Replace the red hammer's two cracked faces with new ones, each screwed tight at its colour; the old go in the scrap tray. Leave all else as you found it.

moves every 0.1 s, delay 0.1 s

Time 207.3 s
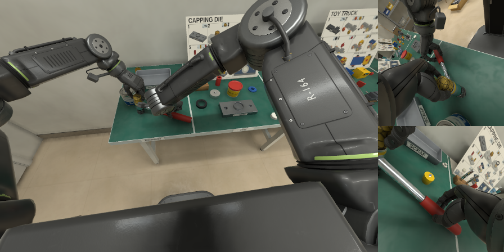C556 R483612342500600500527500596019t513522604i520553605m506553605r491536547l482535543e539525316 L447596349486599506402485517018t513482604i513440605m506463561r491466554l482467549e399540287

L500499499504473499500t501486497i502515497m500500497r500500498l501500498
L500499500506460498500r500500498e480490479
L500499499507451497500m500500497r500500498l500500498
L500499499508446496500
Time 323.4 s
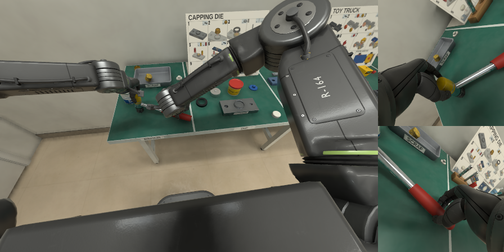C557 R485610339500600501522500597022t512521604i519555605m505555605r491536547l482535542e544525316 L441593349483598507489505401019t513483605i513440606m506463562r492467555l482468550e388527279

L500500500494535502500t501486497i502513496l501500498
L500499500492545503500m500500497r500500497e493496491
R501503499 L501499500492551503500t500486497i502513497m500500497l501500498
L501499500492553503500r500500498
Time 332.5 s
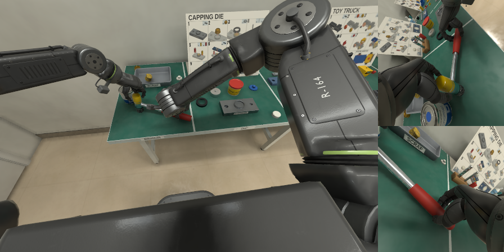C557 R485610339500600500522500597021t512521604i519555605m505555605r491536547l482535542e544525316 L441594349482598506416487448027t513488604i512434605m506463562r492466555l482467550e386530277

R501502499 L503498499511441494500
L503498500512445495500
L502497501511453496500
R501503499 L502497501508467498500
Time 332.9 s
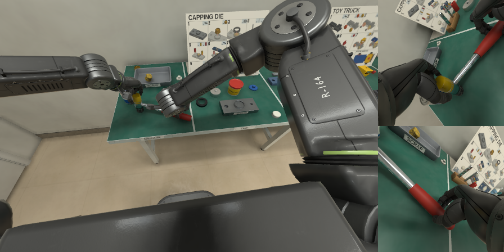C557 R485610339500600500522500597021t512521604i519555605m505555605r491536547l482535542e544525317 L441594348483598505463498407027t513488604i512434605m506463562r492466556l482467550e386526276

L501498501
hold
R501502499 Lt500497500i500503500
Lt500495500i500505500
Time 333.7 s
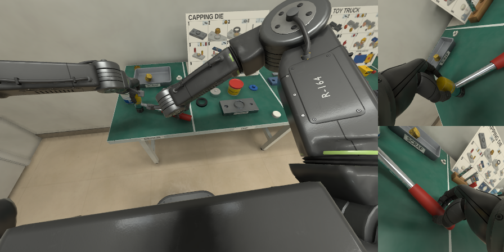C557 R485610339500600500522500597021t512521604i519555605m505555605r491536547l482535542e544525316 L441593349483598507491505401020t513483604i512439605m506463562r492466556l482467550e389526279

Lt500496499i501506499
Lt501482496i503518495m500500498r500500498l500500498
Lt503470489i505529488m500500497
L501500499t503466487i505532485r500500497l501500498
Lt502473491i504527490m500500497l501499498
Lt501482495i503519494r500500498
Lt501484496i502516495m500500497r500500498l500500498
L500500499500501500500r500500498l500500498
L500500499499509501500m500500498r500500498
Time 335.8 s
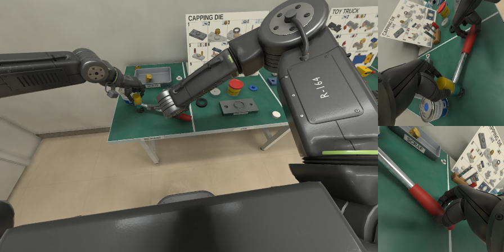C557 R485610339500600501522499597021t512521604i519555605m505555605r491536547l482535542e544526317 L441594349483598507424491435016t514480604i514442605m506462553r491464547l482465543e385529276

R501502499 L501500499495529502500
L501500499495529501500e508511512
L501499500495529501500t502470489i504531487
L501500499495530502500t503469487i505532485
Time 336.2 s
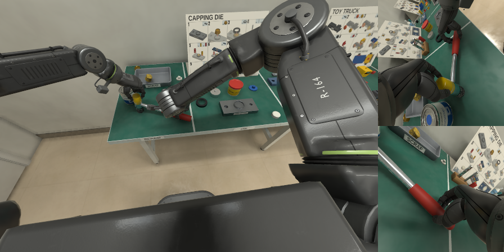C557 R485610339500600500522500597021t512521604i519555605m505555605r491536547l482535542e544526317 L441594349483598506408487462016t513480604i513442605m506462553r491464547l482465543e386533279

L501500500496530502500t503467486i505533484
L501500499496529502500t502470488i504530487
L501500499496528502500t502468487i505532486
L501500499497520501500t503467486i506533485
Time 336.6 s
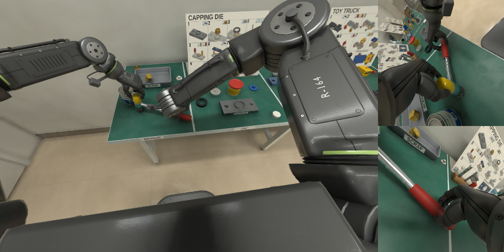C557 R485610339500600500522500597021t512521604i519555605m505555605r491536547l482535542e544525316 L441593348484598507401484494016t514480604i513442605m506462553r491464547l482465543e390536283

hold
hold
hold
hold
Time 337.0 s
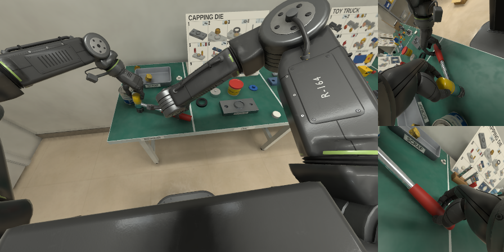C557 R485610339500600500522500597021t512521604i519555605m505555605r491536547l482535542e544525316 L441593348484599507402484511016t514480604i512442605m506462553r491464547l482465543e392537286

hold
Lt501482495i503518495
Lt499500500i500501500
Lt500501500i500499500
Lt500501500i500499500
Lt500501500i500498500
Lt500502500i500498500
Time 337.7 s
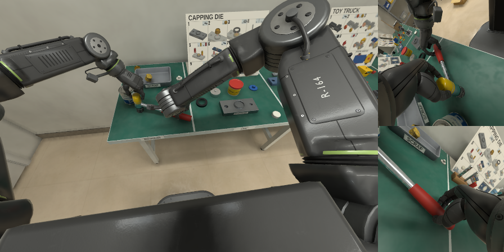C557 R485610339500600500522500597021t512521604i519555605m505555605r491536547l482535542e544525316 L441593348484598507402483511020t514483604i512440605m506462553r491464547l482465543e392537286

Lt499508500i500492500m500501504r500501503l500502502
Rt503517495i499490497m500493498 Lt499507500i500494500m500502506l500501502
Lt499503500i500496500m500502506r500501506l500502505
Lm499500505l500500503
L500499499500496500500m499500504l500500502
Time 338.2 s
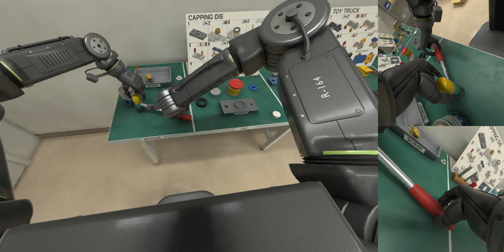C557 R485610339500600500522500597021t512521604i519555605m505555605r491536547l482535542e544525316 L442593348484598507402483512029t513490605i512433605m506464558r491465550l482466545e392537286

L500499500502489500500t500499500r500500502l501500501e496495495
L500499500503480499500l500500501
L500500500505471498500l500500501
L500500499506461497500r500500501l500500501
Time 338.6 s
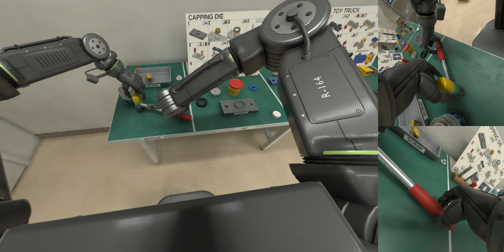C557 R485610339500600500522500597021t512521604i519555605m505555605r491536547l482535542e544525316 L441593348484598507401483502028t513489605i512433605m505464562r491466554l482466548e391536284

L501500499508452497500r500501501l501501502e485481479
L501499499510445497500
L501499498510442496500e494473484
L502499498511440495500e497483490
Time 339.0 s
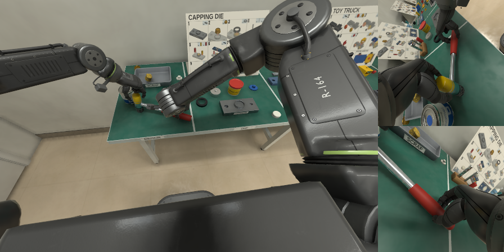C557 R486610339500600500522500597021t512521604i519555605m505555605r491536547l482535542e544525316 L441593349482598506412486455028t513489605i512433605m505464562r491466555l482467550e387531278

L503499498511440494500
R501503499 L503498500512443494500
L503497501511448495500
L502497501509460497500
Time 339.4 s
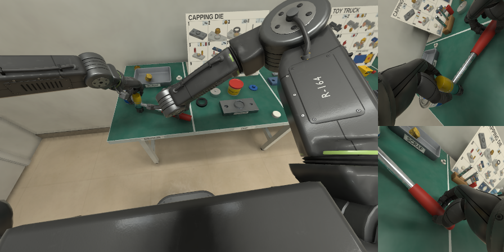C557 R485610339500600501522500597021t512521604i519555605m505555605r491536547l482535542e544525316 L441594348483598505456497410028t513489605i512433605m505464562r491467555l482467550e386527276

R501502499 L501498501506475498500
hold
hold
Lt500495500i501505500
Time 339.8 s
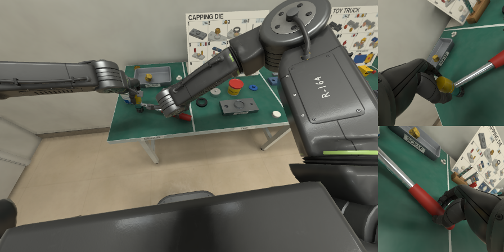C557 R485610339500600500522500597021t512521604i519555605m505555605r491536547l482535542e544525316 L441593349484598507489505401028t513489605i512433605m505464562r491467555l482467550e388527279

hold
Li500505500
Lt500496500i500505500
Lt500496500i500505500
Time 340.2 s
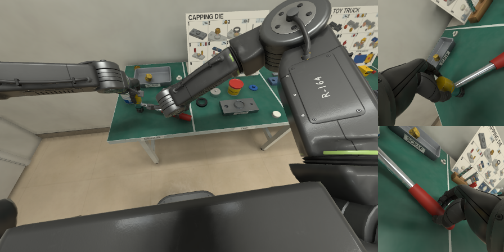C557 R485610339500600500522500597021t512521604i519555605m505555605r491536547l482535542e544525316 L441593349484598507490505401021t513484605i513438605m505464562r491467555l482467550e388527279

Lt500496500i500506500
Lt500495499i501506499
Lt501482495i502519494m500499499r500499498l500500498
Lt503470489i505530488m501500497r500500497
Lt503466486i505533485l501500498
Lt503465485i506534484m500500497r500500498l501500498
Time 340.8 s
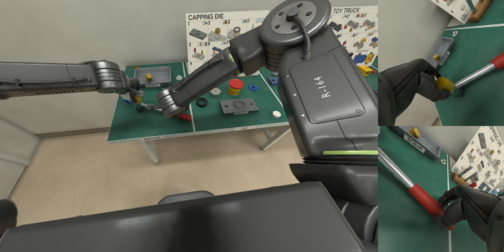C557 R485610339500600501522500597021t512521604i519555605m505555605r491536547l482535542e544525316 L441593349484598507490505401016t513481604i512442605m505464560r491466553l482467548e388527279

Rt501518495i499491497m500493497 Lm500500497r500500498
Lt503466486i506534484r500500498l500500498
Lm500500497r500500498l500500498
hold
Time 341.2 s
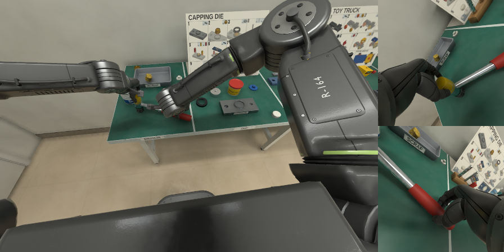C557 R485610339500600500522500597021t512521604i519555605m505555605r491536547l482535542e544525316 L441593349484598507490505401015t513480604i513442605m506464557r492466551l483467546e388527279

Lm500500498r500499498l500499498
R501503499
L501499500499504501500m500499498r500499498
R501502499 L501500500498513501500e497497496
L500500500497521502500
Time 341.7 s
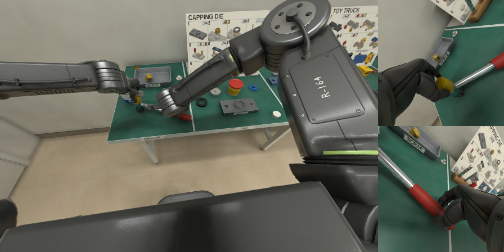C557 R485610339500600501522500597021t512521604i519555605m505555604r491536547l482535542e544525316 L441593349484598507490505401015t513480604i512442605m505463554r492466549l482466544e388527279

L500499499496526502500
R501503499 L500499499496528502500
L501500499495529502500r500499499l500499499
L501500500495529501500
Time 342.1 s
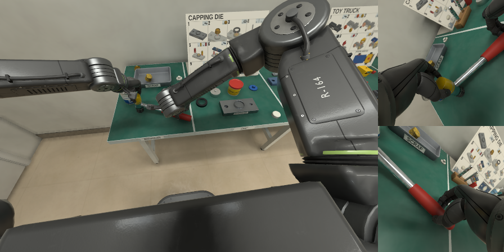C557 R485610339500600500522500597021t512521604i519555605m505555604r491536547l482535542e544525317 L441593349483598507466500406016t514480604i512442605m505463553r492465548l482466544e386527277

L501499500495529501500
R501502499 L501499500496529501500
L501499500496529502500
L501499500496529502500
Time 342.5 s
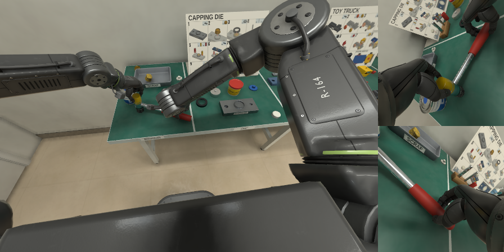C557 R485610339500600500522500597021t512521604i519555605m505555604r491536547l482535542e544525317 L441593349484598506438495422016t514480604i512442605m505463553r492465547l482465543e385527275

L501499500495529502500e502510506
L501500499495529502500
L501500499495529502500
L501499499496530502500
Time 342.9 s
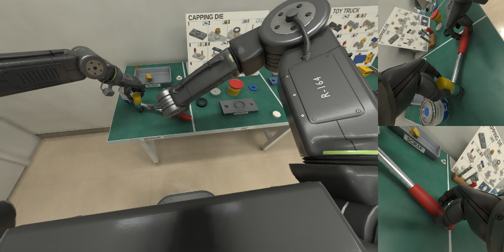C557 R485610339500600500522500597021t512521604i519555605m505555604r491536547l482535542e544525316 L441593349483598506417489445016t514480604i512442605m505463553r492465547l482465543e385530277

L501499500496530501500t501466485r500499499
L501499500495529501500e510510514
L501499499495529502500
L501499499495529502500
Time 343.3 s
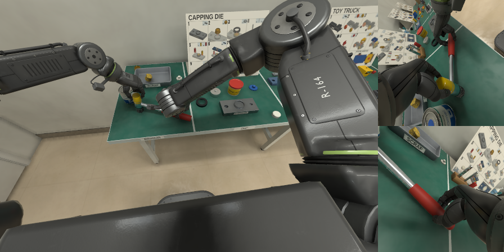C557 R485610339500600500522500597021t512521604i519555605m505555604r491536547l482535542e544525316 L441593348484598507404486474015t513480604i512442605m505463553r492464547l482465543e387534280

L501499499496529502500
R501503498 L501499500496524502500
L501499500498516501500
hold
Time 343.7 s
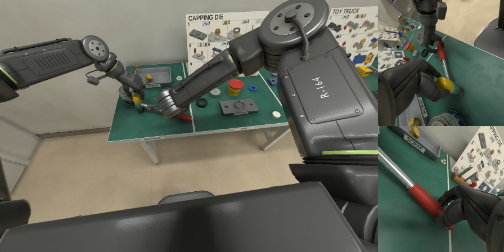C557 R485611339500600500523500597021t512521604i519555605m505555605r491536547l482535542e544526316 L441594348484598507401484505015t513480604i512442605m505463553r492464547l482465543e391537285

R501502499
hold
hold
hold
Lt500482495i503519495
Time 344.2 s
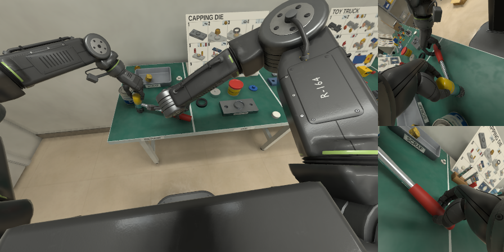C557 R486610339500600500522500597021t512521604i519555605m505555605r491536547l482535542e544526316 L441594348484598507402483512016t513480604i512441605m505463553r492464547l482465543e393538286

Lt501500500i500501500
Lt500501500i500499500
Lt500501500i500499500
Lt500501500i500498500
L501500499t500502500i500498500
Lt500508500i501492500m500501504r500501503l500500502
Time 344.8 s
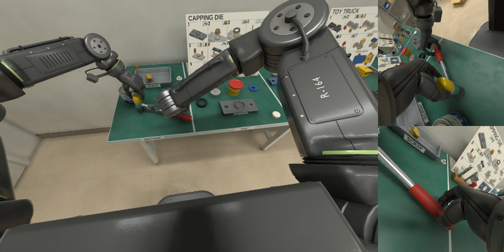C557 R485611339500600500522500597021t512521604i519555605m505555605r491536547l482535542e544526317 L441594348484598507402483512020t513483605i512439606m505463553r492464547l482465543e393538286

Lt500506500i501494500m500501506l500501503
Lt500503500i501497500m500501506r500502506l500501505
Lm500500505r500500504
L501499499500496500500i500501500m500500504r500500503
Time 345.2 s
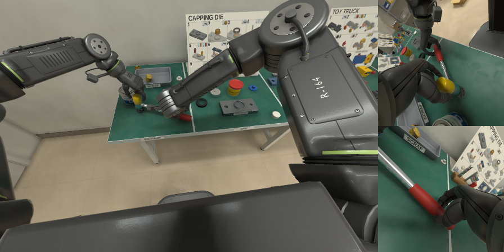C557 R485611339500600500522500597021t512521604i519555605m505555604r491536547l482535542e544526317 L441594348484598507402483512028t513489605i513433606m505464559r492466551l482466547e393538286

L501499499502489500500r500500502l500500501
L501499500503479499500r500501503l501501502e490493489
L501500500505471498500
L500500499507461497500
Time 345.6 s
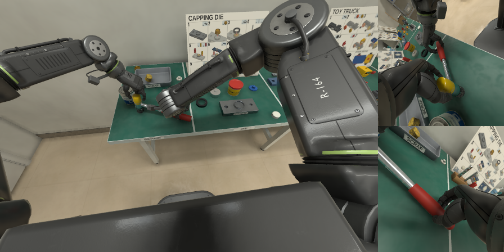C557 R485611339500600500522500597021t512521604i519555605m505555604r491536547l482535542e544526316 L441594348483598507401483498027t513488605i513433606m505464562r492466555l482467549e391537284

L500500499508452497500e485482478
L501499499510445496500
L502499498510441495500e494475484
L502499498511440495500e497483490
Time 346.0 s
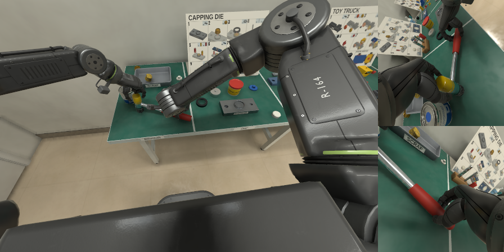C557 R486610339500600500522500597021t512521604i519555605m505555604r491536547l482535542e544525316 L441594349482598506416487448027t513488605i513433606m505464562r492466556l483467550e386531278

L503498498511440494500
R501503499 L503498500512443495500
L503497501511448495500
L502497502509460497500
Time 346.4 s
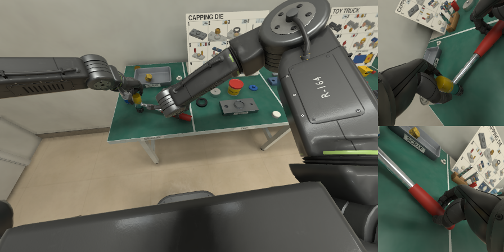C557 R485610339500600500522500597021t512521604i519555605m505555604r491536547l482535542e544525317 L441594348483598505463498407027t513488605i513433606m505464562r492466556l483467550e386527276

R501502499 L501498501506475498500
hold
hold
Lt500495500i500505500
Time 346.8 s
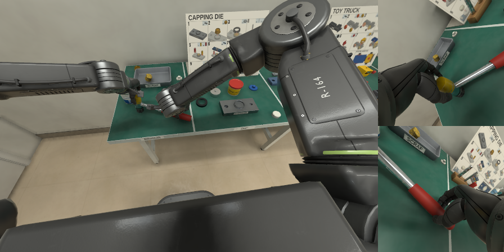C557 R485610339500600500522500597021t512521604i519555605m505555604r491536547l482535542e544525316 L441593349484598507490505401027t513488605i513433606m505464562r492466556l483467550e388528279

Rt503517496
Lt500495500i500506500
Lt500495500i500506500
Lt500495500i500506500
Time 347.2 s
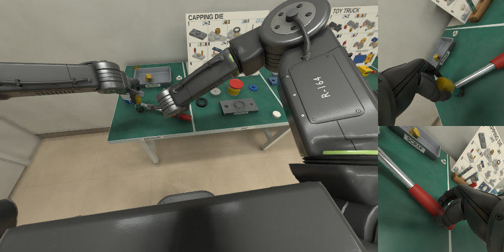C557 R485610339500600500522500597021t513521604i519555605m505555604r491536547l482535542e544525316 L441593349484598507491506401020t513484605i513439606m505464562r492466556l483467550e388528279

Lt500499499i500503499
Lt501486497i502515496m500500499r500500499l500500499
Lt502473491i504526490m500500497r500500497l500500498
L501499500t503465486i505533485
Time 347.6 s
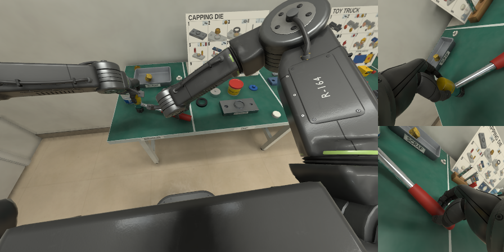C557 R485610339500600500522500597021t513521605i519555605m505555604r491536547l482535542e544525317 L441593349484598507491505401017t513482604i513442605m506464562r492466555l482467549e388528279

Lm500500497l501500498
Rt502518495 Lt503466486i505534484m500500497r500500498l501500498
Lr500500498
Lm500500497r500500498l500500498
hold
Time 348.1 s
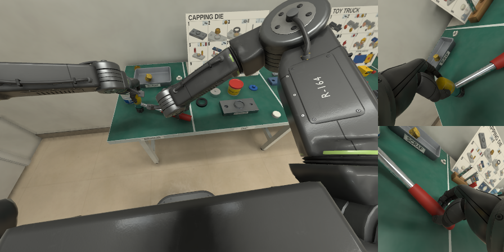C557 R485610339500600500522500597021t513521604i519555605m505555604r491536547l482535542e544525316 L441593349484598507491505401015t513481604i513442605m506464557r492466551l483467546e388528279

Li506533484m500500497r500500498l500500498
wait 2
L501499499499508501500m500499499r499499498l500499499
L501500499497517501500e496497494
L501499499496524502500
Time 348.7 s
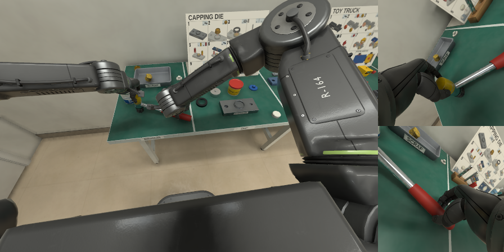C557 R485610339500600500522500597021t512521604i519555605m505555604r491536547l482535542e544525316 L441593349484598507489505401016t513481604i513442605m506463553r492466549l483467544e388528279

L500499499495528502500
L501499500495529502500
L501500500495529501500
L501500500496529501500
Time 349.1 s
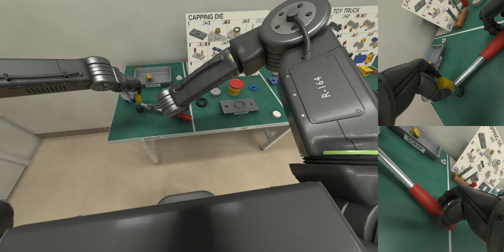C557 R485610339500600500522500597021t512521604i519555605m505555604r491536547l482535542e544525316 L441593349483598506462500407016t516481604i512442605m506463553r491465548l482466544e386526276

L501499499496528501500t498466486m500499500r500499499l500499499
L501499499497524501500e500501501
L502499499497518501500t495467486r500499499
L502499499498514501500
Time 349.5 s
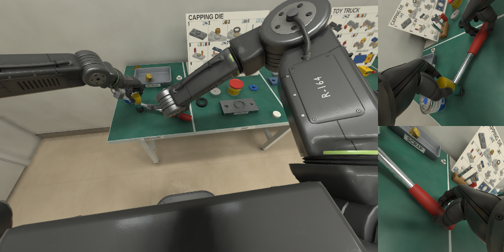C557 R486610339500600500522500597021t512521604i519555605m505555604r491536547l482535542e544525317 L441593349484598507437495422016t520480604i512442605m506462553r491465547l482466543e385527275

L501499499501496500500t492467486i506534484
hold
hold
R501503499
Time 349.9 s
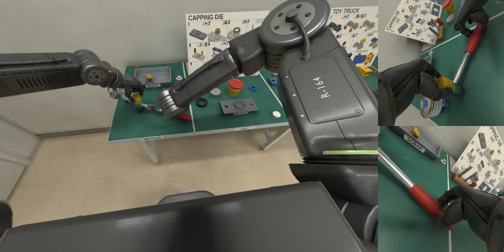C557 R486610339500600500522500597021t512521604i519555605m505555604r491536547l482535542e544526316 L441594349484598507434495425016t519480604i512442605m506462553r491464547l482465543e385527275

hold
Lt495461480i508541476r500499500
R501502499 Lt496459478i508542474
L501500499499502500500t495459478i508543473
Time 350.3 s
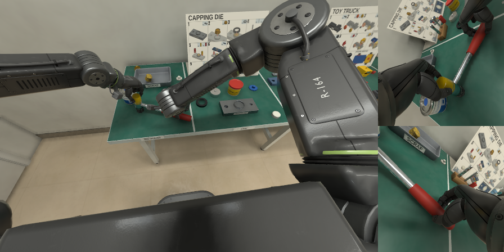C557 R485610339500600500522500597021t512521604i519555605m505555604r491536547l482535542e544526317 L441594349484598507437495423016t518480604i512442605m506462553r491464547l482465543e385526275

L501499499499504500500
L501499499499506500500t495462480i508545472
L502499499499508501500
L502499499499509501500
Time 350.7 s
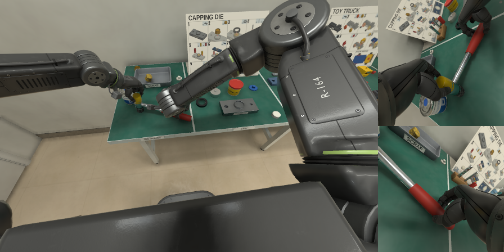C557 R486610339500600500522500597021t512521604i519555605m505555604r491536547l482535542e544526316 L441594349484598507435495424014t517477603i512439605m506462553r492464547l482465543e385527275

L502499499499509501500
L501499499499508500500
L501499499499507500500
Lt494463481i508546472
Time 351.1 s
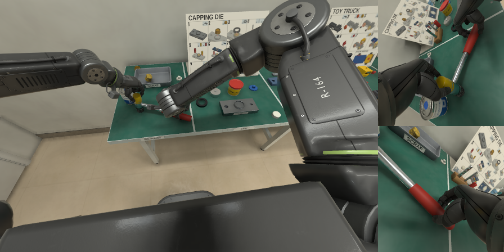C557 R486610339500600500522500597021t512521604i519555605m505555604r491536547l482535542e544526316 L441594349484598507429493430014t517477604i512439605m506462553r492464547l482465543e385528275

L502499499499504500500
L501499499499504501500
L501499499499504501500
L501499499499504500500t493463480
